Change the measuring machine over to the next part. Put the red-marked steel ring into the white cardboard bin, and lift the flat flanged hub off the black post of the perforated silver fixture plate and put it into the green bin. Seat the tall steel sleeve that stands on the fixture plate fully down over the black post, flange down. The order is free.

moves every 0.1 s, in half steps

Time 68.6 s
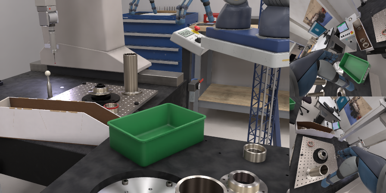C519 R503525592500600500407500464080t513490603i518589604m503589605r489590602e576416590 L539523472500600500593500536081t513510603i518411604m503411605r489410602e605416514

R502498500 L502498500
R502502500 L502502500
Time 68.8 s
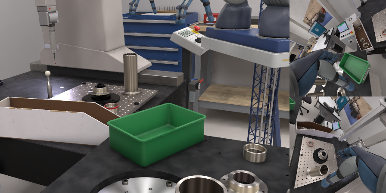C519 R503525592500600500407500464080t513490603i518589604m503589605r489590602e576416590 L539523472500600500593500536081t513510603i518411604m503411605r489410602e605416514

R502512500e500514500 L504512501e500514500
R504526501e502528500 L504526501e504528501
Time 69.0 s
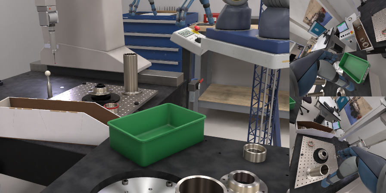C519 R503527592500600500407500464080t513490603i518589604m503589605r489590602e576417591 L539525472500600500593500536081t513510603i518411604m503411605r489410602e605417514

R504538501e500538500 L502538502e500540500
R502546500e494542501 L502548500e493542496
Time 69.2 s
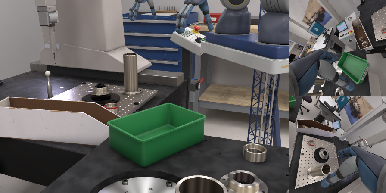C519 R503532592500600500407500464080t513490603i518589604m503589605r489590602e576421591 L539530472500600500593500536081t513510603i518411604m503411605r489410602e605421514

R502550500e489544502 L502550500e491544496
R504544501e496542501 L504544501e496542499
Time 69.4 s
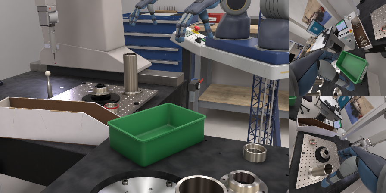C519 R503538592500600500407500464080t513490603i518589604m503589605r489590602e575426591 L539536472500600500593500536081t513510603i518411604m503411605r489410602e603426513

R504538501e500540500 L503538503e502540500
R502536500e500540500 L502536502e502540500
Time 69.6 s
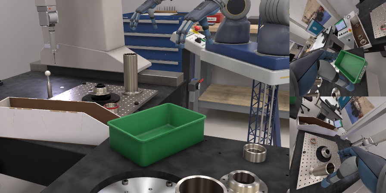C519 R504542592500600500407500464080t513490603i518589604m503589605r489590602e575431591 L539540472500600500593500536081t513510603i518411604m503411605r489410602e604430513

R502538500e500540500 L502538500e500540500
R502538502e500540500 L502538500e500540500
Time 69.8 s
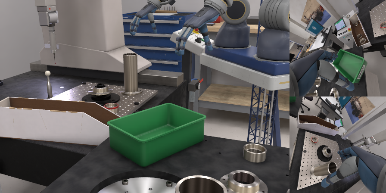C519 R504547592500600500407500464080t513490603i518589604m503589605r489590602e575435591 L539545472500600500593500536081t513510603i518411604m503411605r489410602e604435513

R502538502e498540500 L502538500e498540500
R502536500e500540500 L502536500e500540500
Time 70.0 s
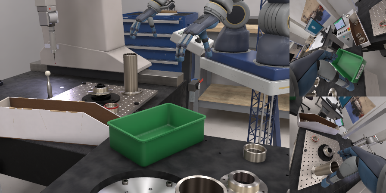C519 R503551593500600500407500464080t513490603i518589604m503589605r489590602e575439591 L539549472500600500593500536081t513510603i518411604m503411605r489410602e604439513

R502538498e500540500 L502536500e500540500
R502538500e500540500 L502538500e500540500
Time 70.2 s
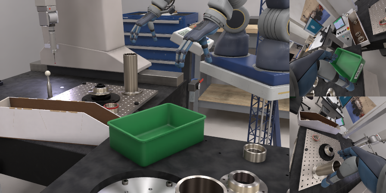C519 R504555592500600500407500464080t513490603i518589604m503589605r489590602e575444591 L539553472500600500593500536081t513510603i518411604m503411605r489410602e604443513

R502534500e504540499 L502534500e502540500
R502524500e513536499 L502524500e511538506
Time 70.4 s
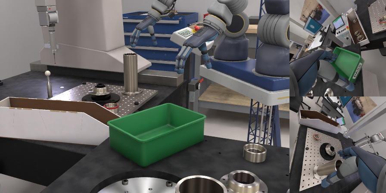C519 R504559592500600500407500464080t513490603i518589604m503589605r489590602e575448591 L539557472500600500593500536081t513510603i518411604m503411605r489410602e604448513

R502510500e511522498 L502510500e509522504
hold
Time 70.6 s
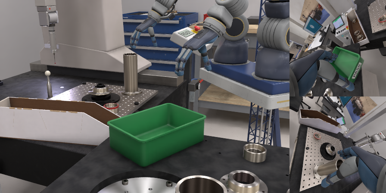C519 R504560592500600500407500464080t513490603i518589604m503589605r489590602e577451590 L539558472500600500593500536081t513510603i518411604m503411605r489410602e605451514

L502498500
hold
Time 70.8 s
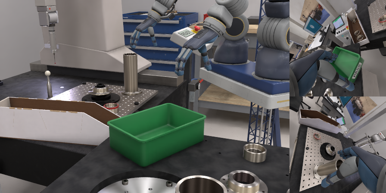C519 R503560592500600500407500464080t513490603i518589604m503589605r489590602e577451590 L539558472500600500593500536081t513510603i518411604m503411605r489410602e605450514

hold
L491502514500504500500t500498501i500502501m500502500r500502500
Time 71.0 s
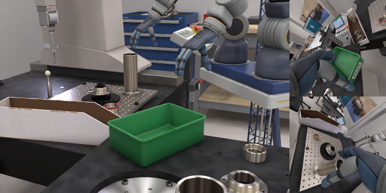C519 R503560592500600500407500464080t513490603i518589604m503589605r489590602e576451590 L539558472500600500593500536081t513510603i518411604m503411605r489410602e605450514

L479506530500508500500t500493502i500504501
L463510551500516500500t500499500i500501500m500501500r500502500
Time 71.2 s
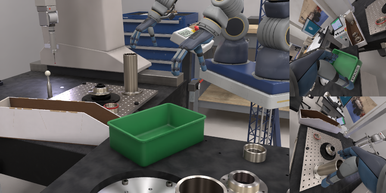C519 R503560592500600500407500464080t513490603i518589604m503589605r489590602e576451590 L535559476500600500595500532081t513507604i518414605m503412605r489412602e604451514

L449514567500520500500m500501500
L441516577500522502500i500499500
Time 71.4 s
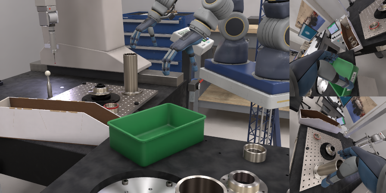C519 R503560592500600500407500464080t513490603i518589604m503589605r489590602e576451590 L529561484501600500597499524081t513508604i518413605m503412605r490412602e600451514

L438518581500524502500t500501500
L437518583500524500500
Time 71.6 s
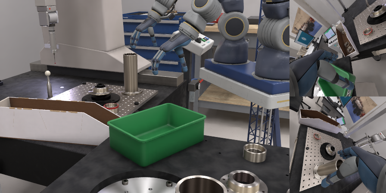C519 R503560592500600500407500464080t513490603i518589604m503589605r489590602e576451590 L522563493500600500599500515081t513509604i518413605m503413605r490412602e595453515

L439518583500524500500
L438516581500524502500
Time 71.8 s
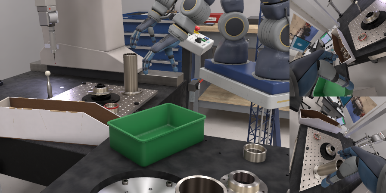C519 R503560592500600500407500464080t513490603i518589604m503589605r489590602e576451590 L515565502500600500600500506081t513509604i518413605m503413605r490412602e590454517

L438516581500524502500
L438516581502524500500
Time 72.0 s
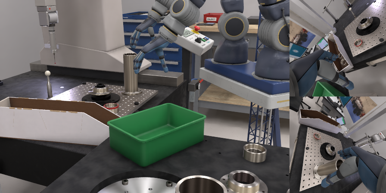C519 R503560592500600500407500464080t513490603i518589604m503589605r489590602e576451590 L508567511500600500600500497081t513508604i518413605m503413605r490412602e584456519

L438518581502526500500
L438518581500524500500
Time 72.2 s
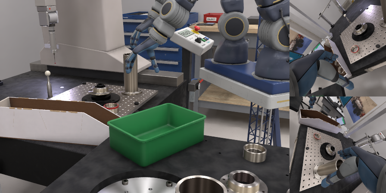C519 R503560592500600500407500464080t513490603i518589604m503589605r489590602e576451590 L501570520500600500599500487081t513508604i518413605m503413605r490412602e578459520

L440516579500522500500e450530495
L450512563500520502500e458526485
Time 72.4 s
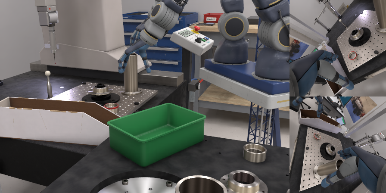C519 R503560592500600500407500464080t513490603i518589604m503589605r489590602e577451590 L494571529501600500598499479081t513508604i518413605m503413605r490412602e573462519

L461508547500516502500e467524481
L467506542502512500500e470522479
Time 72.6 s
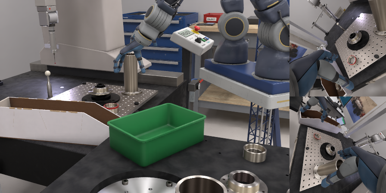C519 R503560592500600500407500464080t513490603i518589604m503589605r489590602e577451590 L491572532500600500597500474081t513508604i518413605m503413605r490412602e569465517

L463508547502514500500e467522511
L452512563500518502500e459528559
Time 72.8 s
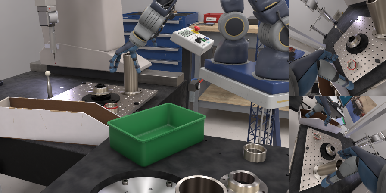C519 R503560592500600500407500464080t513490603i518589604m503589605r489590602e576451590 L485574539500600500595500468081t513508604i518413605m503413605r490412602e565467518

L443516578500522502500e455538578
L438516581500524500500e454546574
